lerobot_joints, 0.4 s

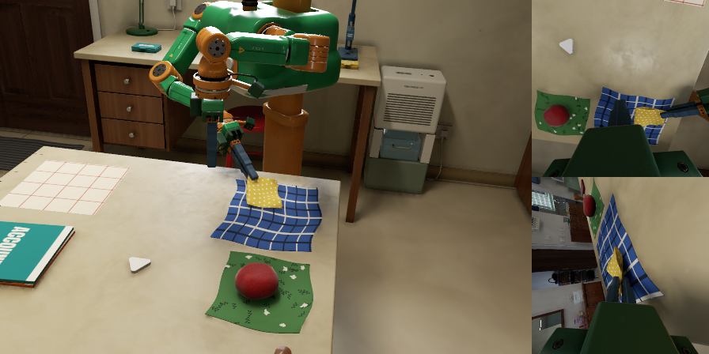R joints 51 -7 -98 91 -150 31 -65, 214 269 32, 1 87 -49, -2 -49 -87, 5. L joints 121 67 -113 84 102 -97 -14, 365 342 146, 1 -2 -100, -49 -87 2, 0. Torso joints 722. Camera 796 1087 583, -53 -70 -48, -81 58 5
{"right_j1.pos": 51.0, "right_j2.pos": -7.4, "right_j3.pos": -98.1, "right_j4.pos": 91.0, "right_j5.pos": -149.7, "right_j6.pos": 30.6, "right_j7.pos": -65.1, "right_grip.pos": 6, "left_j1.pos": 121.1, "left_j2.pos": 67.3, "left_j3.pos": -112.7, "left_j4.pos": 84.1, "left_j5.pos": 101.9, "left_j6.pos": -96.6, "left_j7.pos": -14.3, "left_grip.pos": 0, "t1.pos": 722.1}

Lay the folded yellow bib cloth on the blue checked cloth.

{"right_j1.pos": 51.6, "right_j2.pos": -7.9, "right_j3.pos": -99.3, "right_j4.pos": 89.0, "right_j5.pos": -148.1, "right_j6.pos": 30.3, "right_j7.pos": -65.8, "right_grip.pos": 9, "left_j1.pos": 121.1, "left_j2.pos": 67.3, "left_j3.pos": -112.7, "left_j4.pos": 84.1, "left_j5.pos": 101.9, "left_j6.pos": -96.6, "left_j7.pos": -14.3, "left_grip.pos": 0, "t1.pos": 722.1}
